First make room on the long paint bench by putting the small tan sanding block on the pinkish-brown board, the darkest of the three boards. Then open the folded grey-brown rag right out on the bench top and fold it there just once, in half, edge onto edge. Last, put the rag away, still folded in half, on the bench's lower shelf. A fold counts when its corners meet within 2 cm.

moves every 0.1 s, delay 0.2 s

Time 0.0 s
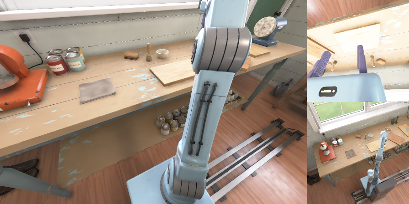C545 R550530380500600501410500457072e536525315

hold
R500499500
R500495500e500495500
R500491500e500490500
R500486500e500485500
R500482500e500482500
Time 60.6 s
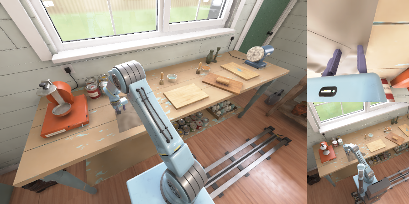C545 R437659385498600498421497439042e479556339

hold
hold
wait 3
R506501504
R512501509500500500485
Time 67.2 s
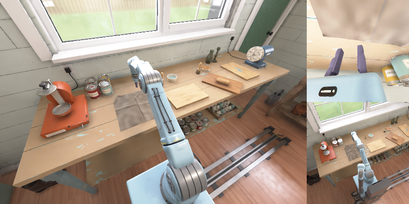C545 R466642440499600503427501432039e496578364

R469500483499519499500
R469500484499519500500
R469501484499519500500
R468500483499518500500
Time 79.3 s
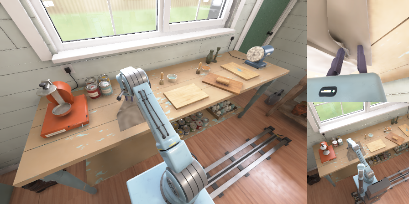C545 R448659418497600501402497517033e482570353

R513501498
R508501499
hold
hold
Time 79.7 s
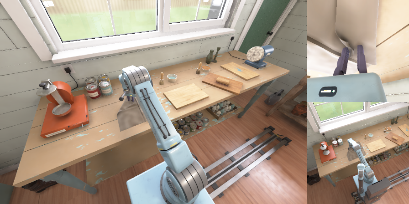C545 R454659417497600501402497517022e485568353

R500501500500500500490
hold
R500501500
hold
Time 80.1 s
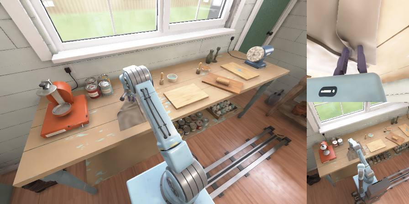C545 R454659417497600501402497517020e485568353

R499501500500500500487
R499500500
R499499500
hold
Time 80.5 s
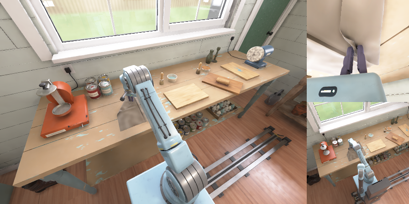C545 R454659417497600501402497517008e485568353

hold
hold
R496488501502501500500
R490477502503502500500
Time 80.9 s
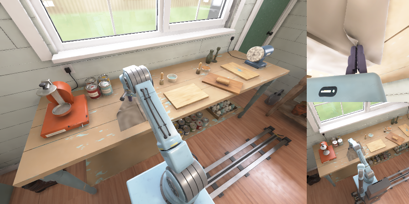C545 R454659417497600501402497517002e485567352

R478473503505503501500
R466479506506504502500
R456489508507504503500
R454501508508503504500
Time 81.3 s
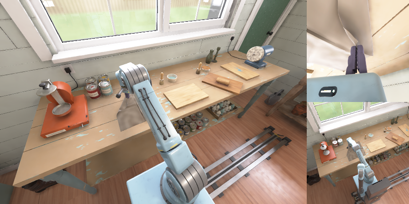C545 R445649418496600508402494521002e481565348

R459513507508503504500
R466519506507503504500
R475517505504502503500
R483512503
